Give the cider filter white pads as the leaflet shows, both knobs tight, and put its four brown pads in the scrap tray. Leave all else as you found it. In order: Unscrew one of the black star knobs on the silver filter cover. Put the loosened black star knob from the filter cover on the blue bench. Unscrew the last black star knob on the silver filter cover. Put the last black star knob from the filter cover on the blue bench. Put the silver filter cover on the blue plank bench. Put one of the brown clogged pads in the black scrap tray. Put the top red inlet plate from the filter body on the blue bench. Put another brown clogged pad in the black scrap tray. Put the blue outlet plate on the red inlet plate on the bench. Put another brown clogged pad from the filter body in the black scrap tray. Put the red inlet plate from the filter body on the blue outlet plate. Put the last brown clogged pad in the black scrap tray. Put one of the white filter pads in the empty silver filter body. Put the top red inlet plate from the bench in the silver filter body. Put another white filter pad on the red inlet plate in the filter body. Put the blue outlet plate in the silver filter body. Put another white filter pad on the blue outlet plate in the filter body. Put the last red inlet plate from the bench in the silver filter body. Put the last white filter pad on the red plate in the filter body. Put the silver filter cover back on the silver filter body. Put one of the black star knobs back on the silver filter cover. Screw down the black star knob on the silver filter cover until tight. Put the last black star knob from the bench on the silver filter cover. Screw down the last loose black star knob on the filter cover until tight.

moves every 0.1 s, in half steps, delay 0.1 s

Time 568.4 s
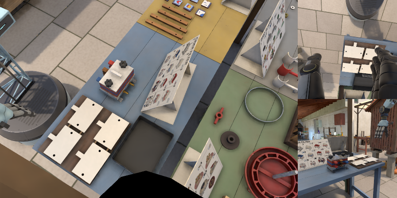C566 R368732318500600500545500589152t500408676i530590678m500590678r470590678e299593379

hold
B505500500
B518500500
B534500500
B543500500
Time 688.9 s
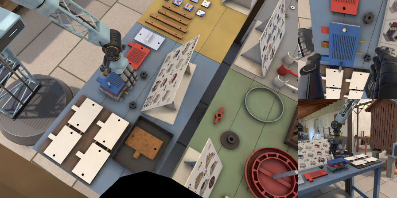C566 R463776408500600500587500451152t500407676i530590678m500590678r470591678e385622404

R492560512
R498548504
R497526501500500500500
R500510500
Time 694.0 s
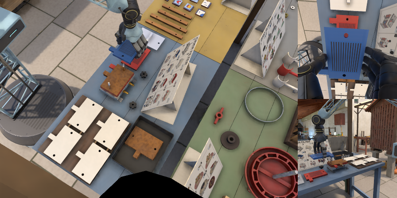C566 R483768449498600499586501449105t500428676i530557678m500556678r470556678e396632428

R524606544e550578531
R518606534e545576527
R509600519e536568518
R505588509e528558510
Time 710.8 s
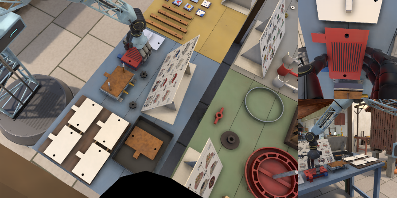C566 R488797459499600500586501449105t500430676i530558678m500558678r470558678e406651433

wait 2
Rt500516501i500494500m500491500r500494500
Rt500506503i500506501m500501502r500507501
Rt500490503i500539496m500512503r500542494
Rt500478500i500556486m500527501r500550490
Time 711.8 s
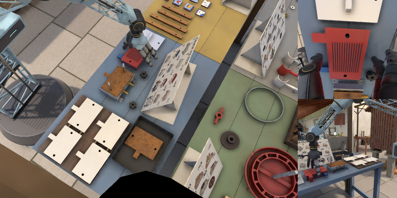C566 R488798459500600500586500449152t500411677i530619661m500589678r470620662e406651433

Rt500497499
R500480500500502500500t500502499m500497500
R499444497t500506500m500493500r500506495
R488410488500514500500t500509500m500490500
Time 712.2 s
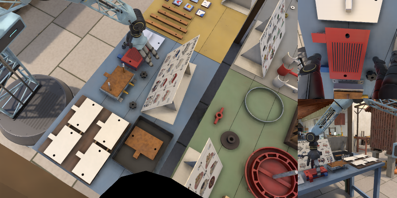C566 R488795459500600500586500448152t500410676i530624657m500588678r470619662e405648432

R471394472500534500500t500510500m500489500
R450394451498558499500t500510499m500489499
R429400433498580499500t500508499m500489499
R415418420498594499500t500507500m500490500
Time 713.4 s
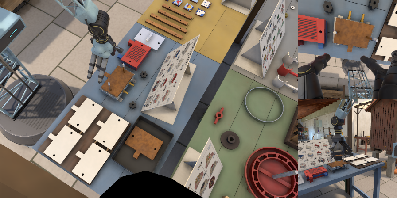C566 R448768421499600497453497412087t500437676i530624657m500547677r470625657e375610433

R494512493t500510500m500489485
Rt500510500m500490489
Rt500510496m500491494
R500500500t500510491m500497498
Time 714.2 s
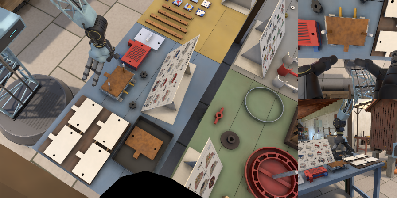C566 R447770419498600497449496414043t500463662i530624657m500529660r470625657e376611433

Rt500499504i500498502m500494498r500499501
Rt500494504i500501500m500499500r500499500
Rt500498499
Rt500503497r500501499
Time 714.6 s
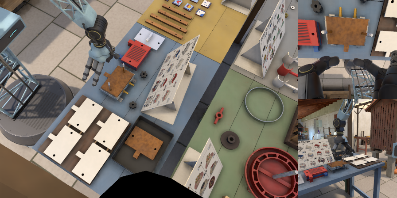C566 R447770419498600497449496414038t500465661i530624658m500526659r470624658e376611433

Rm500502500
Rm500501500
Rt500503499
R500504500r500503497
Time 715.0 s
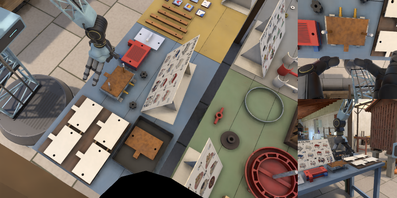C566 R447770419498600497449496414037t500467658i530625657m500528660r470623659e376611433

R500514500t500502500e500514500
R500530500e499530502
R498544499t500501500r500503497e500544500
R498554499e504550500
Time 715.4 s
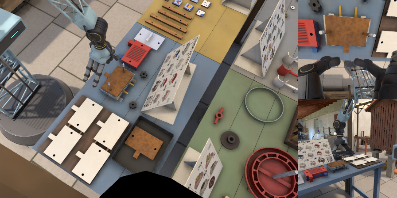C566 R447776419498600497449496414036t500469658i530625657m500528660r470622659e377616433

R498554499e504550500
R500552500e504548502
R500544500e500544500
R500544500e500544500
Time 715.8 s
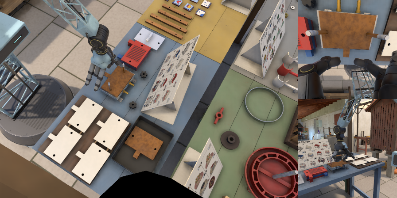C566 R447786419498600497449496414035t500469658i530625657m500528660r470622659e377626433

R500542500e498544499
R500544500e500544500
R500540500e498542499
R500534500e494538499
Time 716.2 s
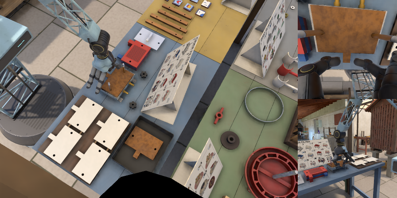C566 R447794419498600497449496414035t500469658i530625657m500528660r470622659e377633433

R500520500e491528500
Re495512502
hold
hold
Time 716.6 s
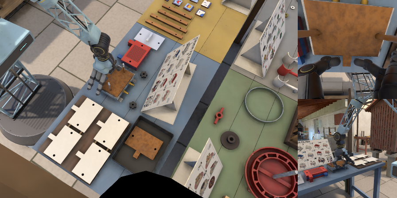C566 R447797419498600497449496414035t500469658i530625657m500528660r470622659e376638433

hold
hold
Rt500502500m500498500r500503498
Rt500505500m500495500
hold
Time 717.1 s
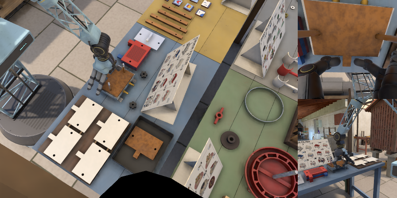C566 R447798419498600497449496414035t500469658i530625657m500528660r470623659e376638433

Rt500504500m500495500
Rt500503500m500495500
Rt500503500m500495500
Rt500503500m500495500
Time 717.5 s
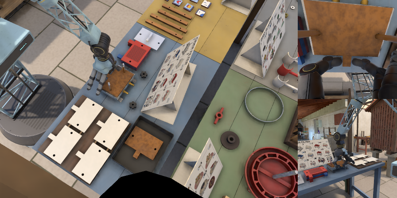C566 R447798419498600497449496414024t500474658i530625657m500521660r470624657e376638433

Rt500504500m500499500
Rt500501498i500499501m500496498r500499501
Rt500506496i500495504m500488494r500494505
Rt500510493i500493506m500481489r500493506
Rt500511494i500493506m500481489r500492506
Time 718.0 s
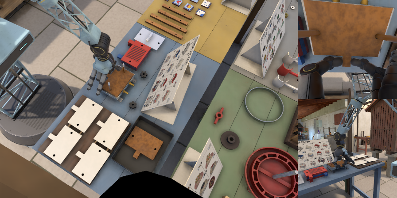C566 R447798419498600497449496414018t500476657i530621660m500517659r470620660e376638433

Rt500513494i500492506m500481490r500492506
Ri500492506r500492506
Ri500492506r500492505
Rt500510496i500492505m500484493r500492505
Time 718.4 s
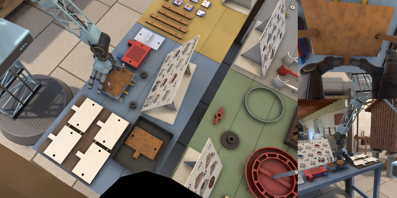C566 R447797419498600497449496414015t500478657i530613666m500516659r470612666e376638433

Rt500507497i500492505m500487494r500492505
Rt500505499i500496502m500491496r500493504
R498502499t500502500i500498501m500494498r500498501
R498490499t500501500i500503498m500497499r500504497e503488499
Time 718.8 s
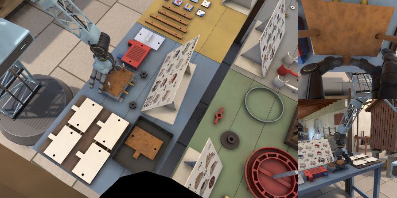C566 R447797419498600497449496414015t500478657i530605671m500516659r470603672e376638433

R498474499i500506496r500509495e503472499
R500456500i500508495r500509495e500458500
R500444500i500507496r500507496e493452501
R500446500i500505497r500504497e496452500
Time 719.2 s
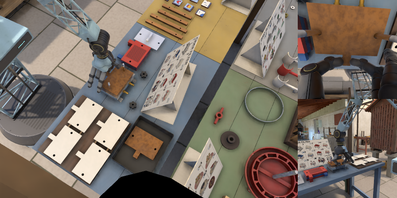C566 R447789419498600497449496414015t500478657i530613666m500516660r470613666e375631433

R500450500e498454499
R500456500i500504497e502456501
R500456500e500456500
R500458500e502458501
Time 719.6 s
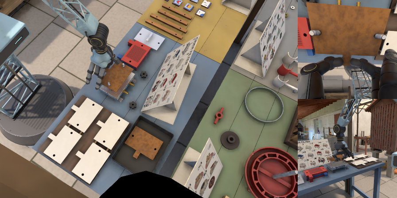C566 R447780419498600497449496414015t500478657i530616664m500516660r470615665e375621433

R501458498e500458500
R500458500e500458500
R498462499e503460499
R498474499e509466500
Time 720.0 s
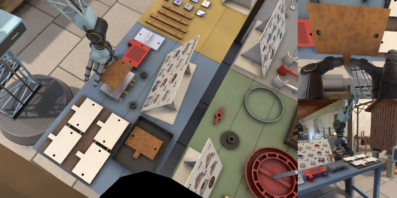C566 R447772419498600497449496414015t500478657i530618663m500516660r470615665e375615433

Re508484501
hold
hold
hold
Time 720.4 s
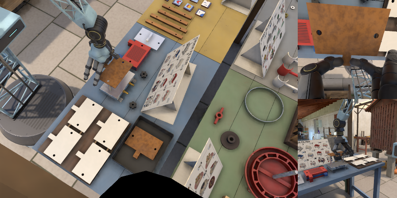C566 R447770419498600497449496414015t500478657i530618663m500516660r470615665e377611433

hold
R516488470
R532478438t500501500i500501499m500496498r500501500
R549466401
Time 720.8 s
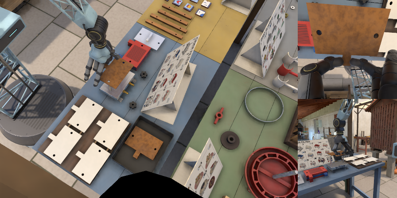C566 R450768414498600497449496414015t500478657i530618663m500516660r470616664e377611430

R556462385t500503500m500495498
R560458376r500501499
R561460374m500495498r500503497e519520434
R560464376e523526434
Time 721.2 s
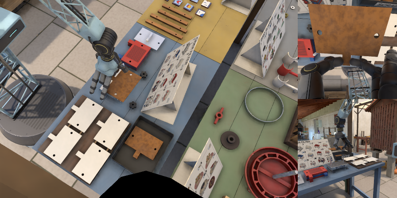C566 R461760390497600497449496414015t500478658i530617664m500516660r470617664e380614418

R562470377r500499500e526534437
R563480375e530544437
R561494374498498499500e537556433
R557518379
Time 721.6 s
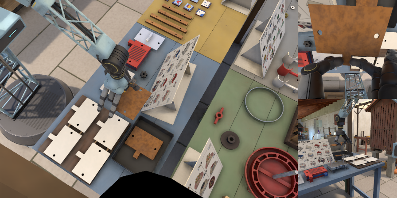C566 R474756365497600497449496414015t500478658i530617664m500516660r470616664e387623405

R554540389
R549566401
R543584410
R537600422
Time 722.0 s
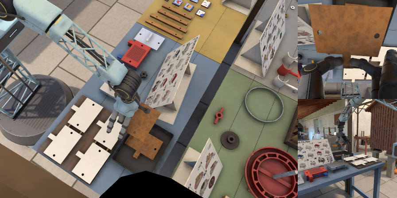C566 R484768344496600497449496414015t500478658i530617664m500516660r470616664e397641392

R534606434
R526610452
R517608466
R511602481
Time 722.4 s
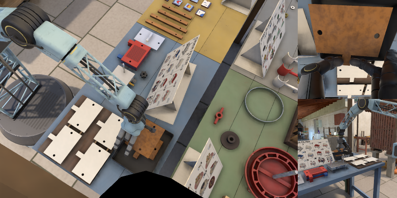C566 R489786333496600497449496414015t500478658i530617664m500516660r470616664e402658385

R506592492
R503570499
R502546501
R499522502
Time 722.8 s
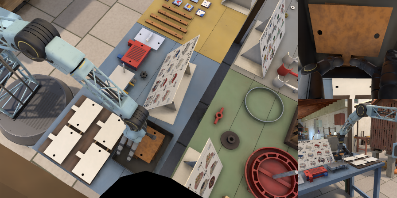C566 R490804331497600497449496414015t500478658i530617664m500516660r470616664e407673381

hold
hold
hold
Rt500501499i500502499m500497498
R500498500t500499500i500501500m500499500
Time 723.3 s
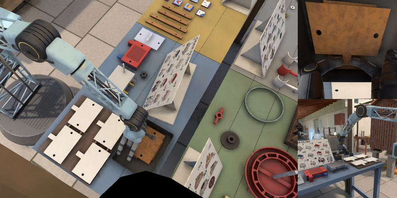C566 R490805331498600497449496414015t500478658i530617664m500516660r470616664e407673381

R500496500m500501500
Rt500499500
R500496500t500499500m500502500
R500490500t500498500m500502500
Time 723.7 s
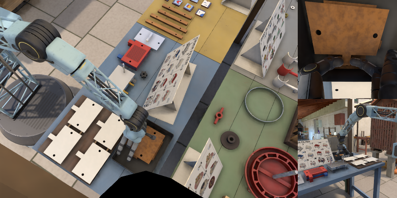C566 R490804331498600496449496414016t500477658i530616664m500517661r470616664e407673381

R497462501500498500500t500494501m500506500
R493430501500496500500t500490500i500505496m500510500r500505497
R479412508500486500500t500490501i500506495r500507495
R459418519500476500500t500495500r500506495
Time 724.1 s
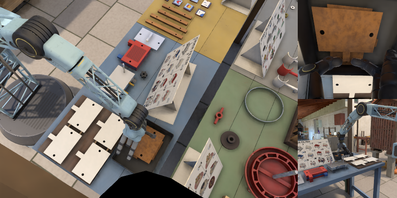C566 R489795331498600496451496413029t500471658i530617664m500524661r470619662e404663383

R431438531502460501500t500500499i500505495r500503497
R407458541502446501500t500502500i500505496r500504496
R387482552502432501500r500505496e433392492
R379498560502426501500e431402487
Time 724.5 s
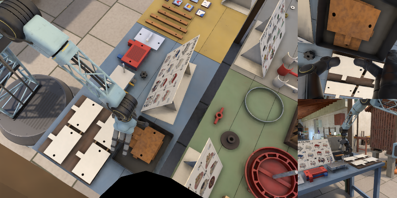C566 R474784338500600496480496402035t500469658i530620661m500528661r470620661e393640384

R372508561501424503500i500505496r500505496e431416482
R369510562501422503500r500502498e434428481
R367510561503420503500i500502498e433436479
R366508560503422503500
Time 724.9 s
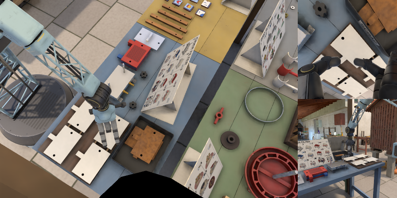C566 R452785349501600496528496404035t500470658i530624658m500528661r470625657e382627382

R371508558503424503500r500502498
R380508558503428503500
R404506547503442503500
R431506531504460502500r500503497
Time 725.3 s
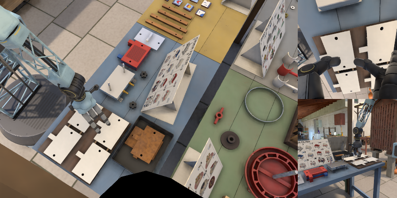C566 R423787362502600498578497437035t500470658i530624657m500528661r470623659e368615379

R465504515502478501500
hold
R500500500
hold
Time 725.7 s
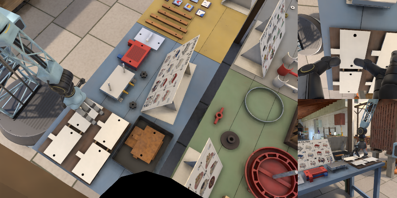C566 R416787365502600499586497449035t500470658i530624657m500528661r470622659e366614378

hold
hold
Rm500501500
Rt500494506i500496503m500507505r500499500
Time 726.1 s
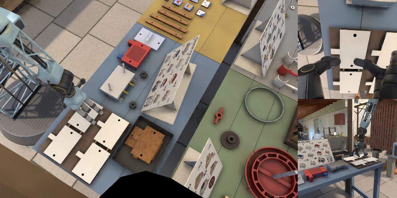C566 R416787365502600499586498448035t500470658i530624657m500528661r470622659e366614378

Rt500477517i500486511m500524516r500493506
Rt500454520i500476516m500546519r500482513
Rt500449513i500473516m500552512r500475515
Rt500459503i500478512m500535503r500478512
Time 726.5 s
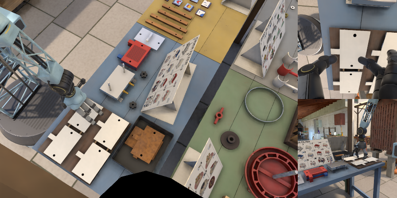C566 R416788365502600499585498448097t500441677i530608669m500561679r470610669e366614378

Rm500515499r500485507
Rt500489497m500508498r500493502
hold
R500502500
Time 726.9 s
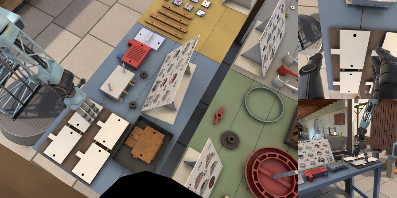C566 R416787365502600499585498448152t500410677i530591678m500588679r470591678e366614378

R501522498
R502544496
R502552496
R500544500
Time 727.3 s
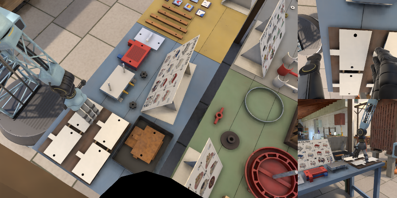C566 R417793365502600499585498448152t500407676i530591678m500590678r470590678e371619376

R497536501
R498530499
R500520500
R500508500500500500500
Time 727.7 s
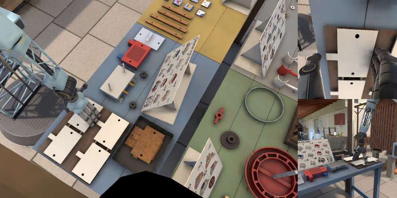C566 R416800365502600499585498448152t500407676i530591678m500590678r470590678e375623375

hold
hold
Rt500503500i500497500m500497500r500496500
R498498499t500507500i500493500m500493500r500493500
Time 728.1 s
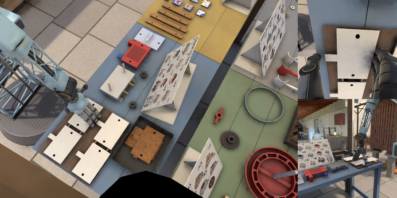C566 R416801365502600499585498448152t500408676i530590678m500590678r470589678e375623375

Rt500510500i500490500m500490500r500490500
Rt500511500i500490500m500490500r500490500
Rt500508500i500496500m500496500r500495500
Rt500500501i500501500m500500501r500500501
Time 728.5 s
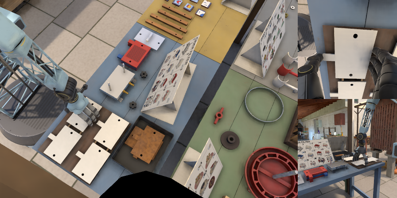C566 R416801365502600499585498448142t500415675i530581678m500581678r470580678e375623375

Rt500504503i500499501m500499501r500499501
Rt500508504i500496502m500495502r500495502
Rt500510503
Rt500510502i500494501m500494501r500493501
R501490498t500510502r500494501
